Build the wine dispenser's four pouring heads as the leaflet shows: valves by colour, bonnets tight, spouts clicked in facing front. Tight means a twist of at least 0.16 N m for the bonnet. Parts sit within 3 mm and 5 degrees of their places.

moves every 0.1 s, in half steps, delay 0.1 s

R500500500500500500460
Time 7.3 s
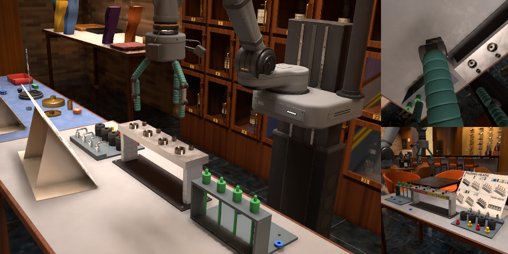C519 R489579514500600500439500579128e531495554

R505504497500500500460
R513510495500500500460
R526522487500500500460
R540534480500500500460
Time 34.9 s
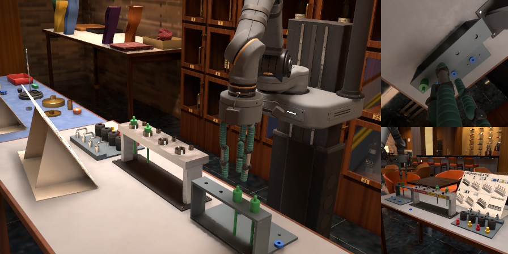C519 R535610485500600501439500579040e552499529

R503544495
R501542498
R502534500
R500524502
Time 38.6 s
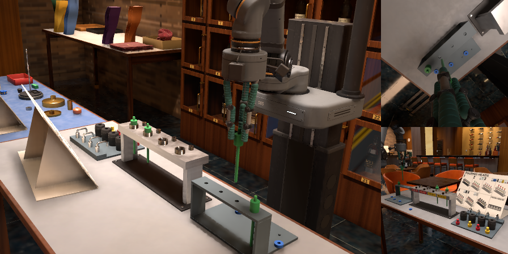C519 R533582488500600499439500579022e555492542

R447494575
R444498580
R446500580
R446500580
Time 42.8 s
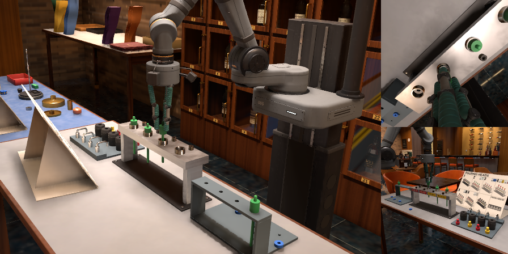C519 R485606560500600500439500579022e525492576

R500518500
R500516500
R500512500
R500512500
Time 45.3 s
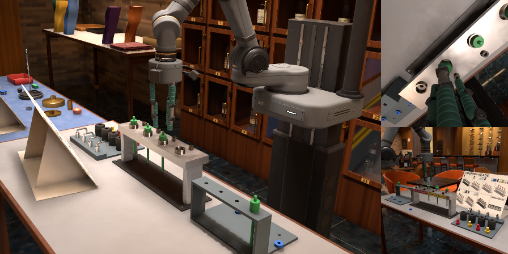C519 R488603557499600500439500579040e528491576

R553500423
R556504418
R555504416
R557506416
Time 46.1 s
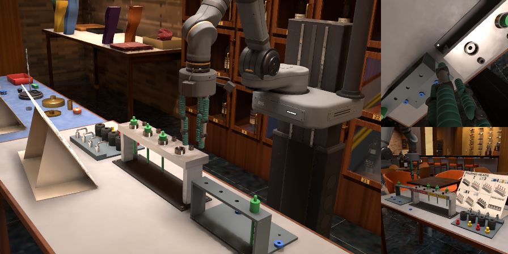C519 R512604522500600500439499579040e541491556

R555504416
R556504418
R554504418
R556504418
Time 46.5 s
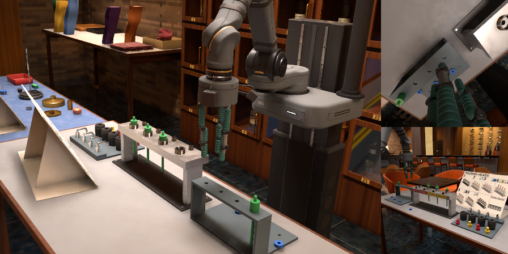C519 R525605501500600501439499579040e549494541

R558504418
R557504416
R554502420
R547502433
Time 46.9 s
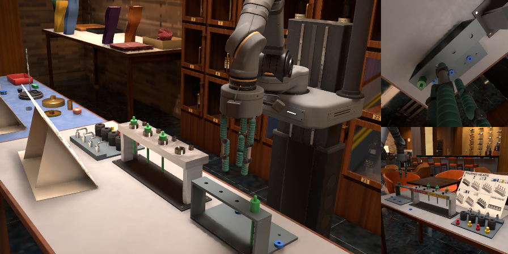C519 R537605485500600501439499579040e554497531

R536506446
R527516460
R519526470
R512536483
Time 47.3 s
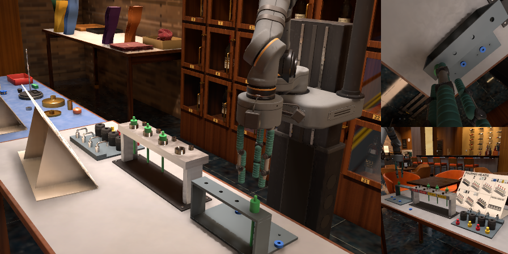C519 R545609474500600501439499579040e559503521

R506540490
R501542498
R500540498
R500534500
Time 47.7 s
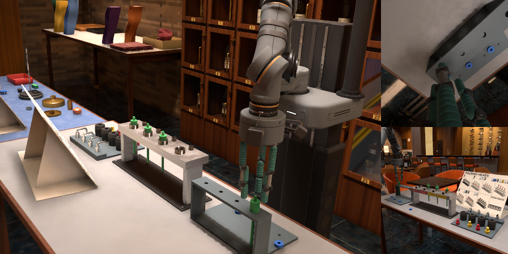C519 R545617472500600500439500579040e558506517

R500524500
R500512500
hold
hold
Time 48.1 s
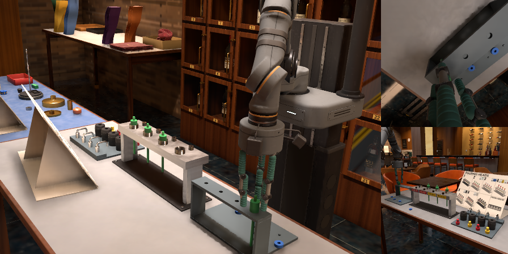C519 R545621472500600500439500579040e558508515

R498500500500500500476
hold
R500500498
hold
hold
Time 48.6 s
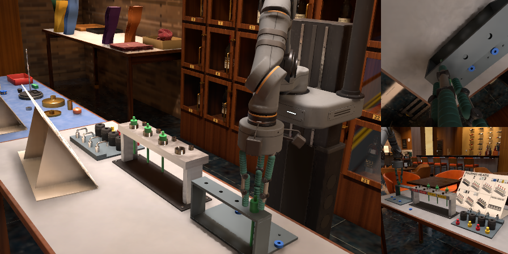C519 R545621472500600500439500579024e558508515

hold
hold
R500500500500500500492
hold
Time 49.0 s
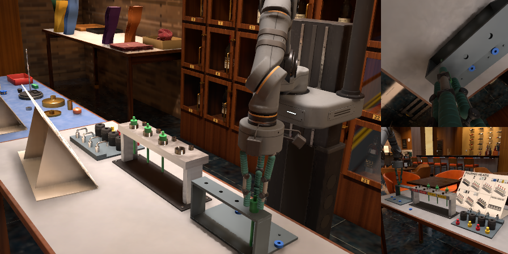C519 R545621472500600500439500579022e558508515

hold
hold
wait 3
R500490500
R500476500
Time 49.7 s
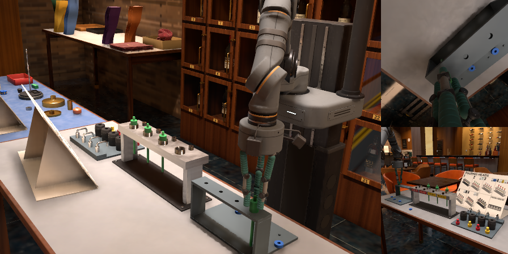C519 R545621472500600500439500579022e558508515

R501458498
R501446498
R502440500
R500438500
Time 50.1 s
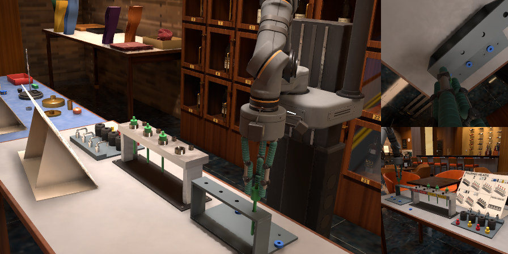C519 R545609472500600500439500579022e559503520

R500438502
R500436502
R498436500
R498436500
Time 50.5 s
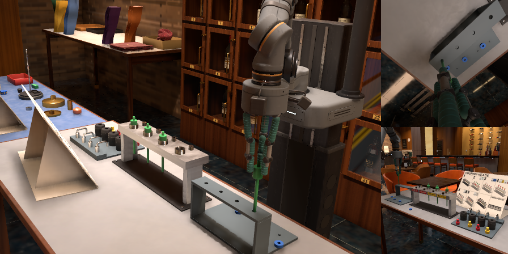C519 R545595472500600500439500579022e561499525

R495438505
R491442515
R480456534
R466470552
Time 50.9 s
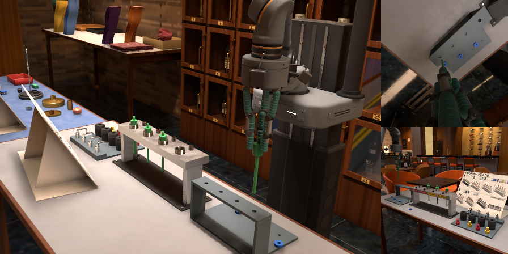C519 R543583476499600500439500579022e561495531

R455484567
R447494577
R445498584
R446498588
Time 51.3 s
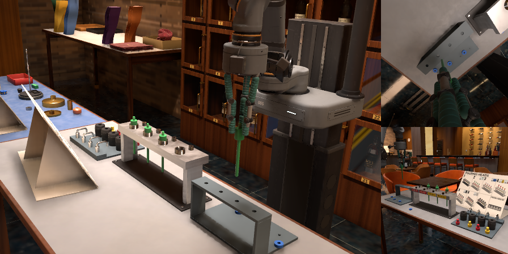C519 R532580492500600499439500579022e556491544

R448496587
R447496583
R444500582
R442502582
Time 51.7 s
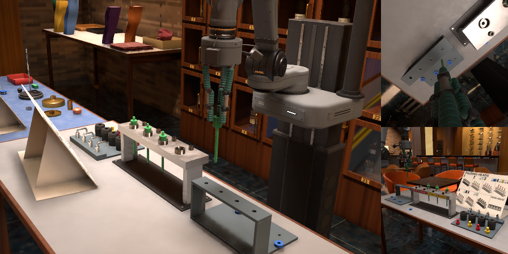C519 R522580508500600499439501579022e554488554

R443502584
R445500584
R446498580
R448498573
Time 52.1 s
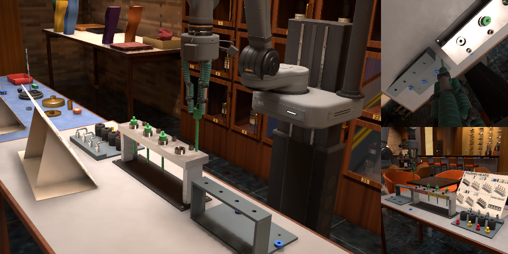C519 R509580527500600499439500579022e550487565

R458500564
R468504551
R478508536
R485514522
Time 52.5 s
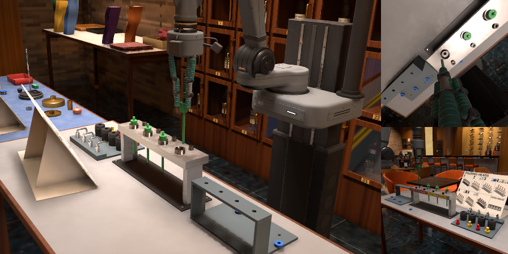C519 R500581541500600500439500579022e545487573

R490522511
R497528505
R500526502
R500520500
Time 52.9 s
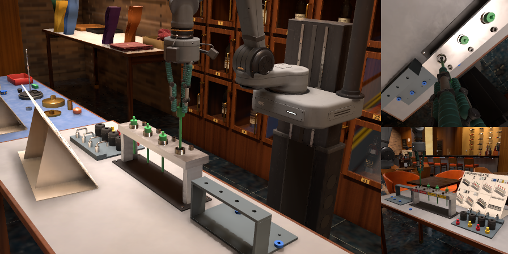C519 R499586542500600500439500579022e544487572

hold
hold
R502500500
hold
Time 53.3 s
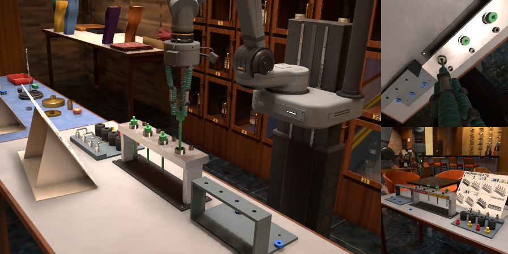C519 R499587542500600500439500579022e543487572

hold
R500504500
R500508500
R500510500
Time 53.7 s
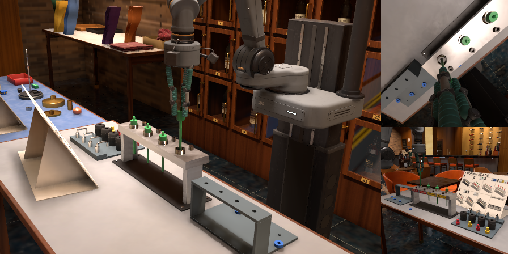C519 R499588542500600500439500579022e543487571

R498510499
R500510500
R500510500
R500516500
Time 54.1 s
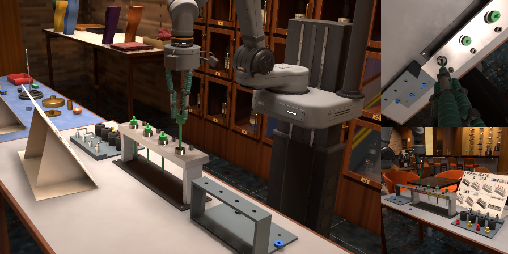C519 R499591542500600500439500579022e542488571

R502524500
R502532500
R502536501
R500536502
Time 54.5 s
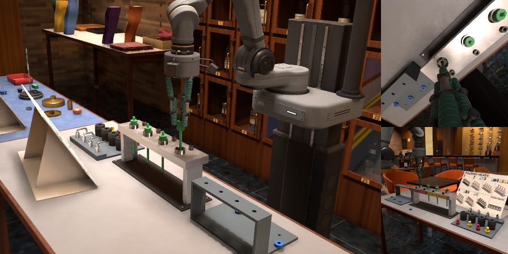C519 R499596542500600500439500579022e540488569

R500536500
R500538500
R500538500
R500530500
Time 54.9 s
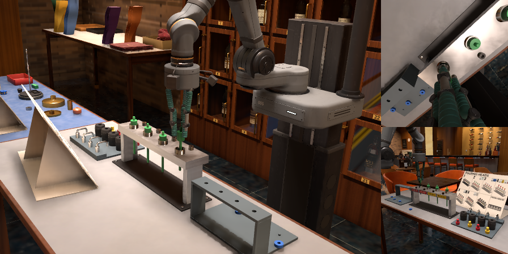C519 R499605542500600500439500579022e535490566

R498522500
R498516500
R498514500
R500512500
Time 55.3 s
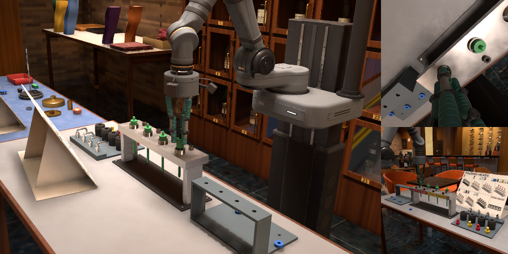C519 R499610542500600500439500579022e532492564

R500512500
R500512500
R498512500
R498512500
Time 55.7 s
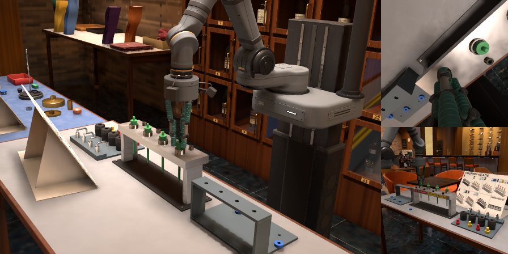C519 R499613542500600500439500579022e530493562

R500510500
hold
hold
R500502500500500500518
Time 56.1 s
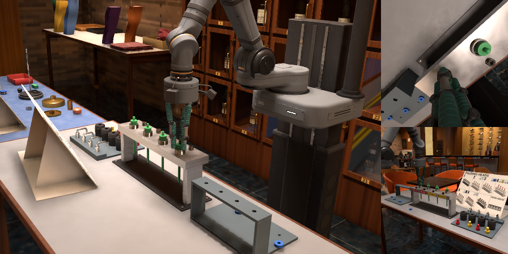C519 R499614542500600500439500579022e529493562

R500500500
R500498500
hold
hold
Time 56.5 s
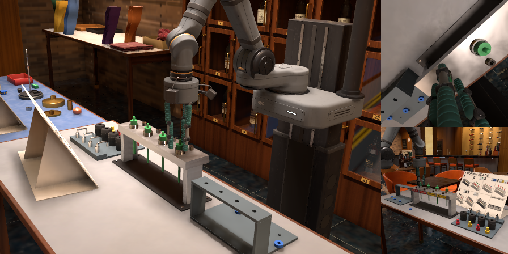C519 R499614542500600500439500579040e529493562

hold
R500488500
R502474500
R502460501
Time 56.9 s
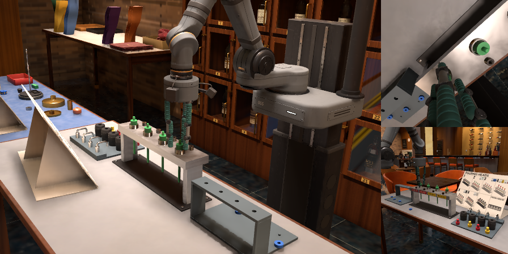C519 R499612542500600500439500579040e530493563

R508454506
R525468525
R544488545
R555498556
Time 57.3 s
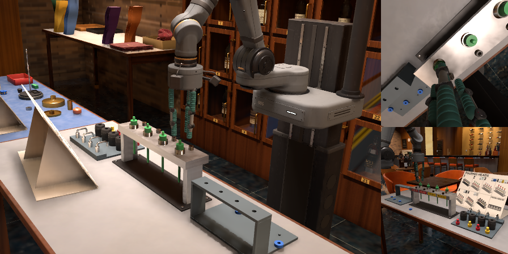C519 R504604547499600500439500579040e540488570

R558502558
R541504539
R519504518e504498517
R508506508
